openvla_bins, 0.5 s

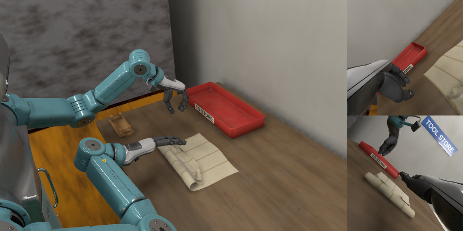R -43 143 935, 50 61 62, 75 -66 4, 35, tips 68 90 84, 26 136 104, 4 144 112. L 11 -23 1118, 9 85 53, -90 30 -33, 20, tips 15 -29 125, 21 -64 125, 4 -64 125. Base. Camera 1547, -9 -85 -52

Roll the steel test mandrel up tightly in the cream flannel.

129 141 135 128 128 128 79 127 128 129 128 131 125 129 132 124 128 128 128 128 128 128 52 128 128 128 128 128 128 128 128 128 128 128 128
